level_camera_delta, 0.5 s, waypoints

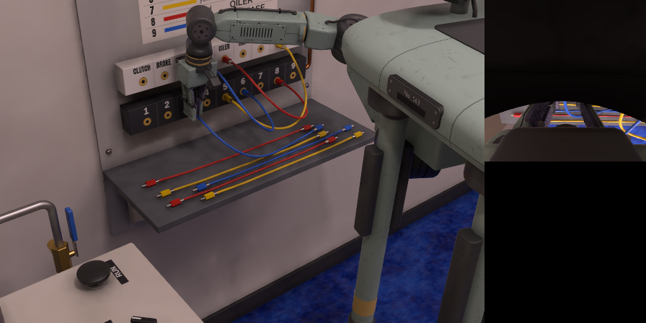R -128 702 1381, -12 98 15, 80 0 60, 14. Base. Camera 1637, 0 53 85, 100 1 0

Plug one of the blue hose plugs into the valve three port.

R493498510502500502486 B500500500
